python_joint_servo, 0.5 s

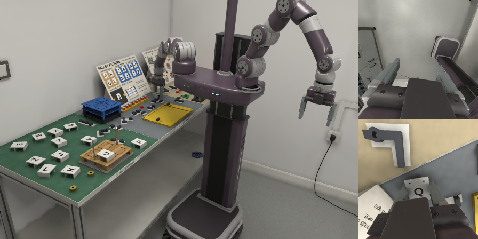R joints 126 90 4 41 0 46 61, -256 -619 16, 1 0 -100, 13 99 0, 52. L joints 72 19 6 113 0 42 -72, 172 527 324, 0 0 -100, 0 -100 0, 94. Torso joints 845. Base. Camera 1376 717 817, -74 -52 -43, -59 81 4
right.servo_j([2.205, 1.571, 0.062, 0.708, 0.007, 0.803, 1.057])
right.gripper.move(0.052)
left.servo_j([1.248, 0.337, 0.109, 1.970, 0.000, 0.726, -1.248])
left.gripper.move(0.094)
torso.move(0.845)
base.move(0.000, 0.000, 0.000)

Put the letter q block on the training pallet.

right.servo_j([2.204, 1.524, 0.080, 0.750, 0.008, 0.789, 1.057])
right.gripper.move(0.042)
